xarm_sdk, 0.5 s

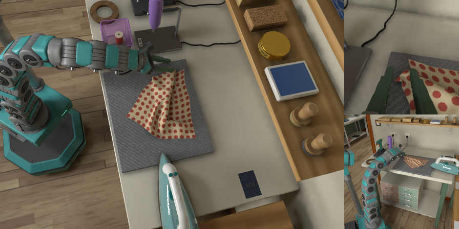R 582 375 944, 54 63 -56, 76 -65 0, 30. Camera 823 -215 1976, -11 37 -92, 86 51 10
arm.set_servo_cartesian([582.0, 374.5, 944.3, 179.9, -55.8, 49.5])
arm.set_gripper_position(324)

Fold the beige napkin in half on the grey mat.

arm.set_servo_cartesian([575.5, 344.6, 969.0, 180.1, -56.3, 46.7])
arm.set_gripper_position(430)
